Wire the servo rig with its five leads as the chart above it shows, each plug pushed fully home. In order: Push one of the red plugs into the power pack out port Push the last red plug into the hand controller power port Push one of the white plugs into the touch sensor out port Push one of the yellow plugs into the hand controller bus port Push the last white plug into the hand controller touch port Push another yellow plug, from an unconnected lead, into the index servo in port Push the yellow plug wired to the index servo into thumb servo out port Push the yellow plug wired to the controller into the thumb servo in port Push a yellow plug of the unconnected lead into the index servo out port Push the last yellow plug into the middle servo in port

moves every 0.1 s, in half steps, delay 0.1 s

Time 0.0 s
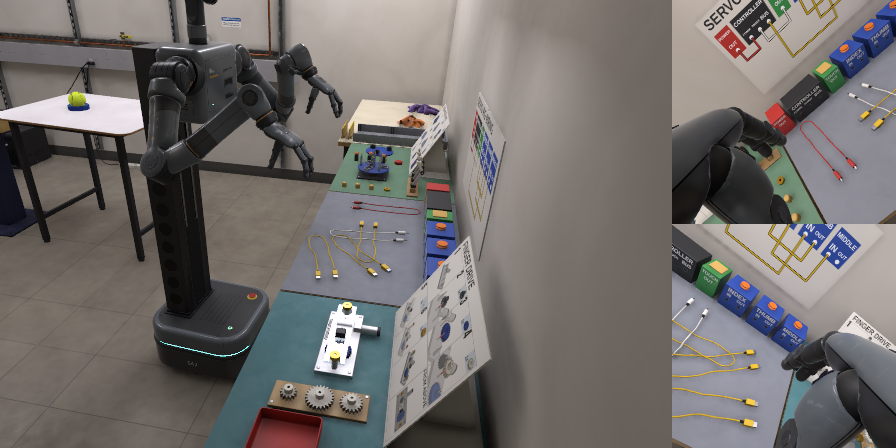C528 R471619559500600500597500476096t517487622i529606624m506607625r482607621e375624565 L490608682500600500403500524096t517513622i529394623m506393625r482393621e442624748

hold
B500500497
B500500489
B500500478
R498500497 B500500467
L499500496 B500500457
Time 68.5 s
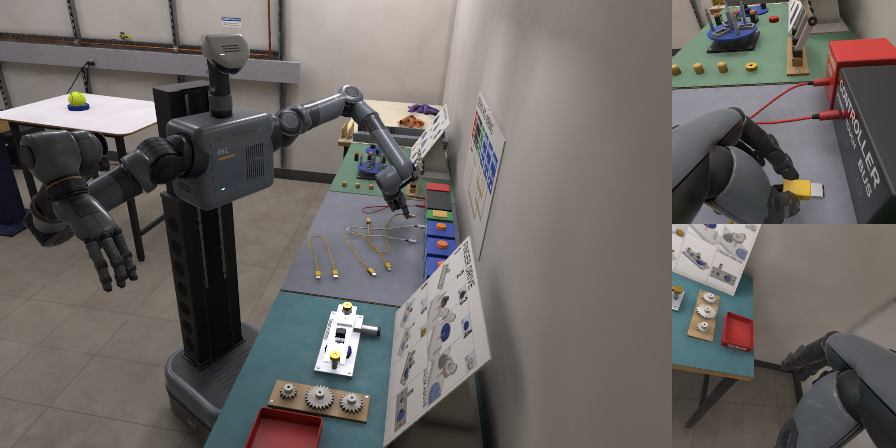C528 R401619425500600500578500438096t517487622i529606623m506607625r482607621e338633486 L572686629550587498516488402000t515465623i524442625m506455563r486457556e513593664

L518498497t506488496i499514494
L509498498i499513495
hold
hold
hold
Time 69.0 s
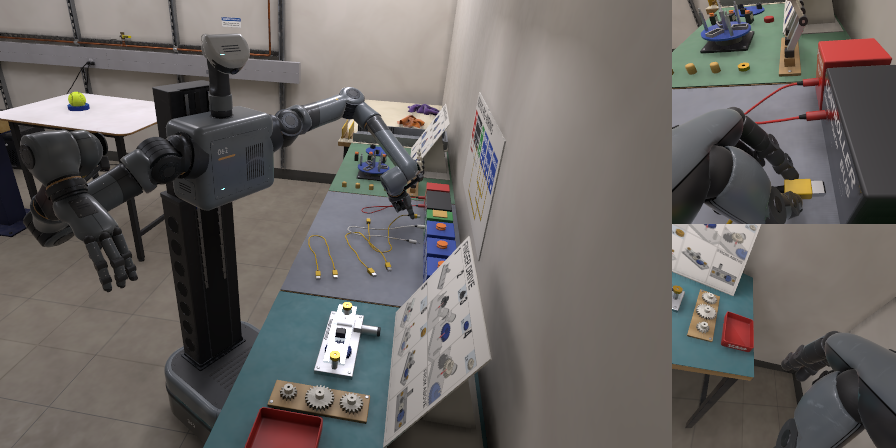C528 R401619425500600500578500438096t517487622i529606623m506607625r482607621e337633486 L576686629550587498517488402002t517467623i524442625m506455563r486457556e515594663

hold
L510500500
L518500501
L518500501
L510500500
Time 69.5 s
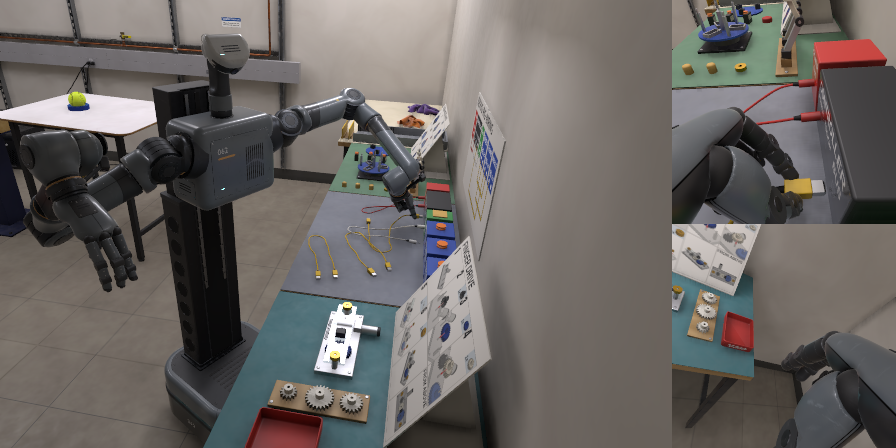C528 R401619425500600500578500438096t517487622i529606623m506607625r482607621e337633486 L578686629550587498517488402002t517467623i524442625m506455563r486457556e515595662

L507500500
L506500498
L506500498
L507502500
L509502498t503485496i499514495
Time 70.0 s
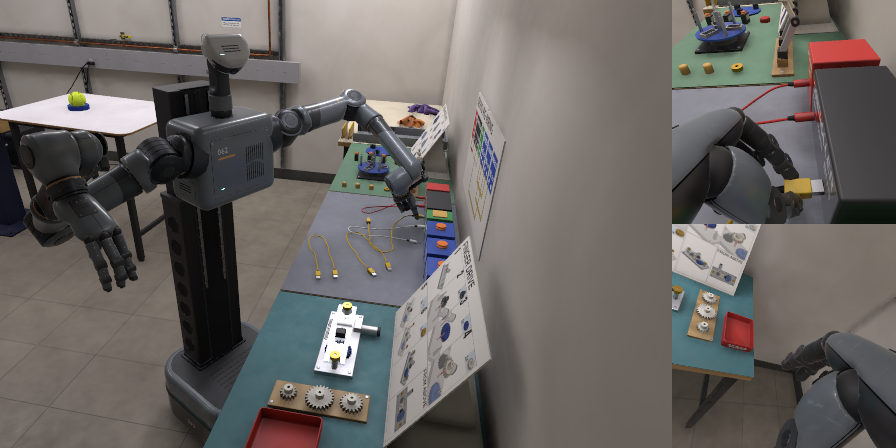C528 R401619425500600500578500438096t517487622i529606623m506607625r482607621e338633486 L580686629550587498517488402002t517467623i524442625m506455563r486457556e516596662

L512502499t504483495i499517493
Lt504480493i498520491
R503500500 Lt505478492i498522489
Lt506477491i498523488
Lt508475489i498525487
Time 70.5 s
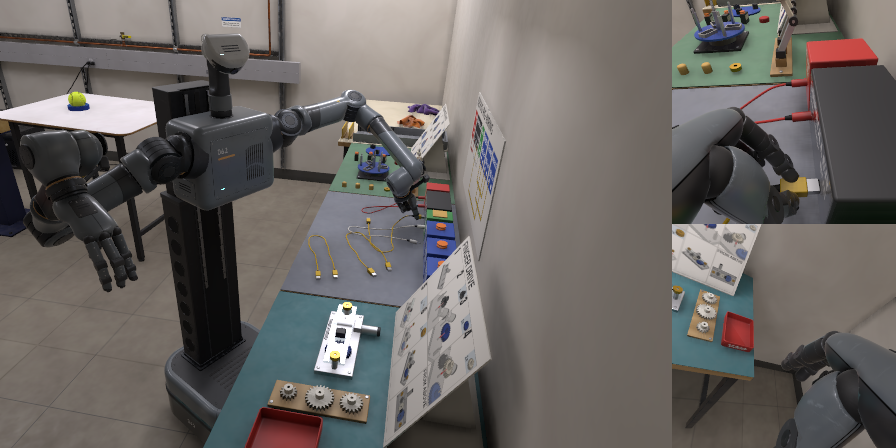C528 R401619425500600500578500438096t517487622i529606623m506607625r482607621e338633486 L581687629550587498517488402000t514464623i524444624m506455563r486457556e516596661

hold
hold
L499500498
L490500500
L482500503t509476490i498525487
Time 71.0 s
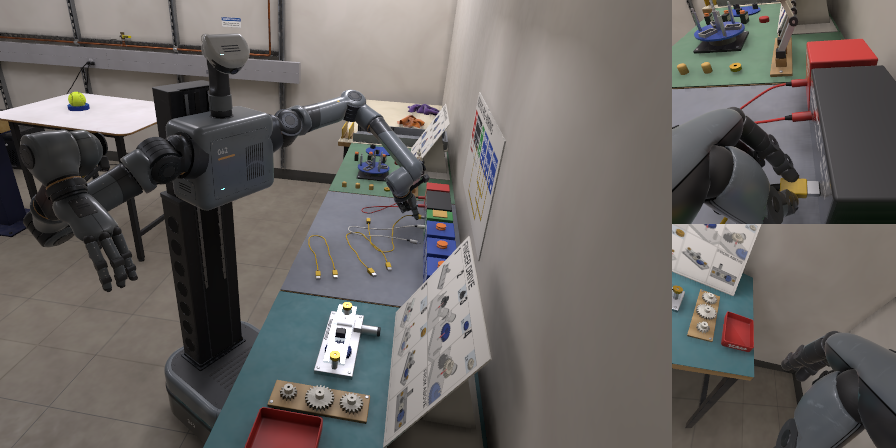C528 R401619425500600500578500438096t517487622i529606623m506607625r482607621e338633486 L580687628550587498517488402000t514464622i524444624m506455563r486457556e516596661

L481500504t509483494i499518492
L487500502t508489497i499512495
L494500502i499512495
hold
hold
